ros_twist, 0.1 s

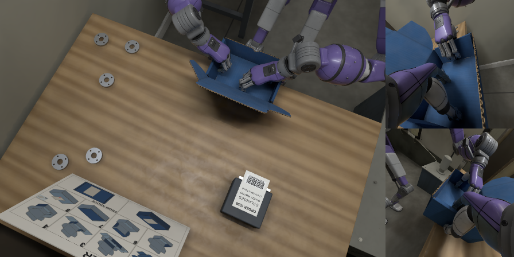R 452 -151 827, 0 1 -100, -8 100 1, 19, tips 15 33 123, 21 67 125, 4 67 125, -13 67 121. L 449 5 817, -3 -4 -100, -56 83 -2, 78, tips 15 1 125, 21 -89 126, 4 -95 125, -13 -94 122. Base. Camera 963 47 1792, -25 -15 -96, -49 87 -1

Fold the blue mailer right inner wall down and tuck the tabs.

right_twist: {linear: {x: 0.000, y: 0.000, z: 0.000}, angular: {x: 0.00, y: 0.00, z: 0.00}}
right_gripper: {position: 0.002}
right_thumb: {thumb_x: 0.000, thumb_y: 0.000, thumb_z: 0.000}
right_index: {index_x: 0.000, index_y: 0.000, index_z: 0.000}
right_middle: {middle_x: 0.000, middle_y: 0.000, middle_z: 0.000}
right_ring: {ring_x: 0.000, ring_y: 0.000, ring_z: 0.000}
left_twist: {linear: {x: 0.000, y: 0.000, z: 0.000}, angular: {x: 0.00, y: 0.00, z: 0.00}}
left_gripper: {position: 0.063}
left_thumb: {thumb_x: 0.000, thumb_y: 0.000, thumb_z: 0.000}
left_index: {index_x: 0.000, index_y: 0.000, index_z: 0.000}
left_middle: {middle_x: 0.000, middle_y: 0.000, middle_z: 0.000}
left_ring: {ring_x: 0.000, ring_y: 0.000, ring_z: 0.000}
cmd_vel: {linear: {x: 0.000, y: 0.000}, angular: {z: 0.00}}
